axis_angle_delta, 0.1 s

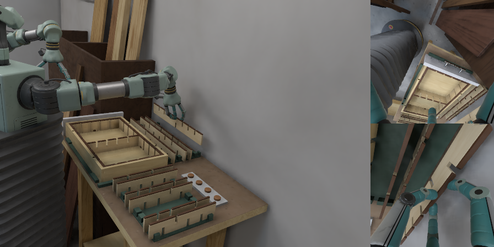R 670 -406 134, 25 -14 -96, 83 -48 28, 32, tips 0 2 141, 29 19 147, -29 19 148. L 423 170 265, 0 0 -100, 89 45 0, 142, tips 0 109 127, 95 -55 129, -95 -55 129. Base. Camera -713 -1085 715, 85 38 -37, 44 -89 11

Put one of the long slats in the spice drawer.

right position: -3.2 1.8 0.8; rotation: 0.36 0.93 0.00 0.3; gripper: 2.9; thumb: 0.0 1.7 -1.3; index: -0.5 -1.6 -0.4; middle: 0.5 -1.6 -0.4
left position: 0.0 0.0 0.0; thumb: 0.0 0.0 0.0; index: 0.1 -0.1 -0.1; middle: -0.1 -0.1 -0.1
base: 0.0 0.0 0.0
